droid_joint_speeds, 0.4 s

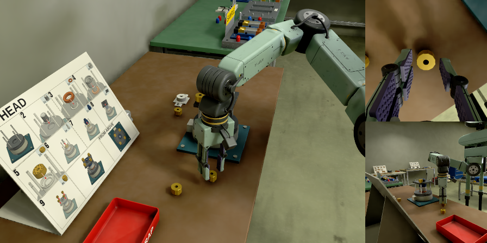R joints 60 108 -86 126 -73 83 -68, 606 37 47, 0 0 -100, -72 -69 0, 37. Torso joints 616. Base. Camera 451 713 643, 28 -79 -55, -95 -32 -1

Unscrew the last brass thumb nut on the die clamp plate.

[0.05, 0.04, 0.31, -0.12, 0.20, 0.25, 0.60, 0.63, 0.003, 0.000, 0.000, 0.000]
